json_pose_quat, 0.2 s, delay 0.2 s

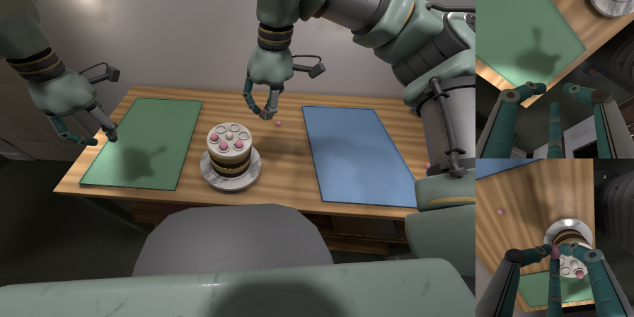R 448 -87 230, 0 -1 -100, -64 77 -1, 14, tips 0 -14 146, 14 8 146, -13 7 146. L 401 302 213, 0 0 -100, -35 -94 0, 32, tips 0 24 147, 21 -12 146, -21 -12 147. Base. Camera 99 -3 514, 58 -3 -81, -5 -100 0
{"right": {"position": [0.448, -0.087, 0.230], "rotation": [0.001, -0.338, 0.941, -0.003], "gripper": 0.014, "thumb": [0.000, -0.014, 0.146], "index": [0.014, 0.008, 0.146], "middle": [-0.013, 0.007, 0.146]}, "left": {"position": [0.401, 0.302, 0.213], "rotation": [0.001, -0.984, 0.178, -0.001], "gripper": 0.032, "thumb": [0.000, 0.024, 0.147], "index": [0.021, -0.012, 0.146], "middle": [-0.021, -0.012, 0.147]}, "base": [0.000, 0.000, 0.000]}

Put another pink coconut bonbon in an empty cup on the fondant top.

{"right": {"position": [0.431, -0.037, 0.197], "rotation": [0.001, -0.301, 0.953, -0.001], "gripper": 0.000, "thumb": [0.000, -0.002, 0.140], "index": [-0.003, -0.001, 0.136], "middle": [0.003, -0.002, 0.137]}, "left": {"position": [0.402, 0.302, 0.213], "index": [0.020, -0.012, 0.146]}}
